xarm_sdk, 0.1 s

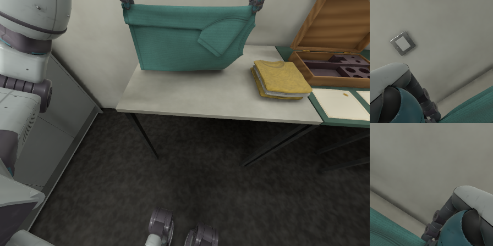R 836 -41 289, 24 4 -97, 95 21 24, 0, tips 21 49 153, 32 64 155, 7 55 151. L 749 381 289, 24 5 -97, -95 -20 -24, 0, tips 20 -46 153, 30 -63 155, 6 -61 153. Base. Head 17 57. Camera 246 21 411, 52 16 -84, 29 -96 0
right.set_servo_cartesian([835.9, -41.2, 288.9, 166.1, 0.6, 102.2])
right.set_gripper_position(0)
right.move_thumb(21.3, 49.3, 153.0)
right.move_index(31.9, 64.4, 155.4)
right.move_middle(7.5, 54.7, 151.5)
left.set_servo_cartesian([749.1, 380.9, 288.6, -166.0, -0.1, -78.0])
left.set_gripper_position(0)
left.move_thumb(20.4, -45.8, 153.2)
left.move_index(30.2, -63.4, 155.2)
left.move_middle(5.8, -60.7, 153.3)
base.move(0.0, 0.0, 0.0)
head.move(17.0, 56.8)

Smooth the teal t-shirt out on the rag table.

right.set_servo_cartesian([834.6, -42.7, 311.0, 165.1, 0.6, 102.2])
right.set_gripper_position(2)
right.move_thumb(25.7, 81.0, 138.4)
right.move_index(28.1, 41.1, 144.4)
right.move_middle(7.3, 50.9, 149.1)
left.set_servo_cartesian([746.7, 380.1, 311.8, -164.5, 0.0, -78.0])
left.move_thumb(24.9, -77.8, 140.1)
left.move_index(28.7, -39.6, 144.0)
left.move_middle(6.7, -52.5, 148.9)
base.move(-0.1, 0.0, 0.0)
